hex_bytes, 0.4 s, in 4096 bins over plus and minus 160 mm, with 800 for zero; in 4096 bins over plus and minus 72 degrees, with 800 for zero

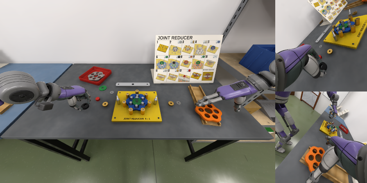R 367 348 245, 2 100 -1, -99 2 11, 96, tips 25 -25 118, 27 143 98, 4 133 118, -10 35 63. L -259 363 269, 0 100 0, -48 0 -88, 17, tips 15 -25 124, 15 -69 126, 6 -44 63, -10 -42 56. Base. Head 0 45. Camera 418, 0 71 71, 100 0 0

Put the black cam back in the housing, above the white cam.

8008008008008008000008008008008008008008008008008008008008657BB7BA800800807FC8800800800800800800800800800800800800800800800800800
